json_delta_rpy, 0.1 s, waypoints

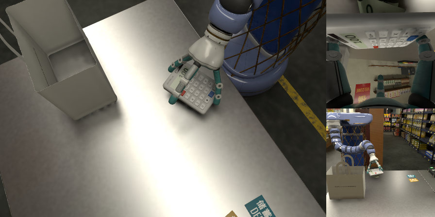R 710 365 85, 61 26 -75, -1 95 33, 142, tips 0 -95 140, 77 45 143, -71 41 146. Camera 871 581 671, -13 -32 -94, -88 47 -4

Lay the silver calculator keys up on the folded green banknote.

{"arm": {"position": {"x": 0.0, "y": 0.2, "z": -2.1}, "rotation": {"roll": 0.3, "pitch": -0.6, "yaw": 0.0}, "thumb": {"thumb_x": 0.0, "thumb_y": 7.1, "thumb_z": 3.6}, "index": {"index_x": -7.9, "index_y": -10.8, "index_z": 4.9}, "middle": {"middle_x": -0.1, "middle_y": 0.0, "middle_z": 0.0}}}
